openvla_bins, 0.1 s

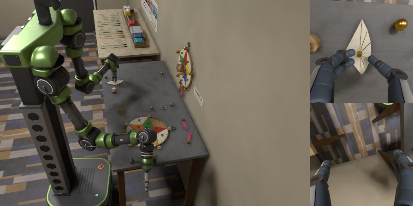R -43 377 1318, -4 76 64, -4 -64 76, 126, tips 0 -75 146, 12 74 147, -12 74 147. L -345 -213 2194, -4 77 64, -18 -63 75, 27, tips 0 23 146, 12 -21 147, -12 -22 146. Base. Camera 2110, 4 -77 -64

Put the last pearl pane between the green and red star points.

128 128 128 128 128 128 255 128 128 128 128 128 128 128 128 128 128 128 128 128 128 128 54 128 128 128 128 128 128 128 128 128 128 128 128
